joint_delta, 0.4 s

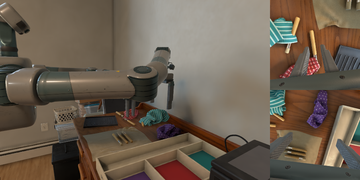R joints 91 34 -71 78 -93 109 -137, 700 -260 202, 0 0 -100, 0 -100 0, 128. L joints 88 12 -88 78 87 -91 -21, 666 -3 66, 0 0 -100, -100 -5 0, 33. Torso joints 581. Base. Camera 158 -876 423, 52 84 -18, 85 -52 2

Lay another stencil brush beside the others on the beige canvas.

R504499501497502503499500 L495506482497500522489500 T496
